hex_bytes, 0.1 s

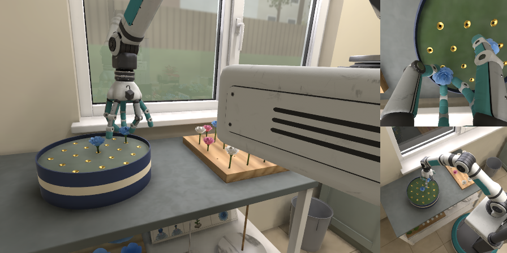R -204 208 689, -3 100 -3, -86 -1 51, 38, tips 0 -26 147, 89 -29 145, 16 22 147, -16 22 147, -89 -29 145. Base. Camera 347, 1 28 96, 100 -3 0

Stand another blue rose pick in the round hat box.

8007FF807800800800DBB800800800800800800800800800800800800800800800800800800
